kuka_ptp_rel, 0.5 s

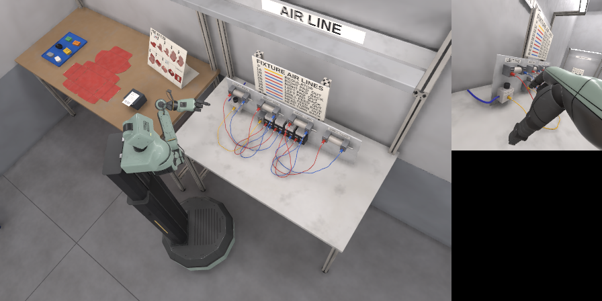R joints -101 28 104 -76 -109 78, 209 550 182, 50 31 -81, 86 -28 43, 83, tips 19 -13 147, 19 125 148, 8 53 89, -13 49 80. Torso joints 615. Base. Camera 609 -826 1925, -12 50 -86, 99 -2 -15

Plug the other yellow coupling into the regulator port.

END
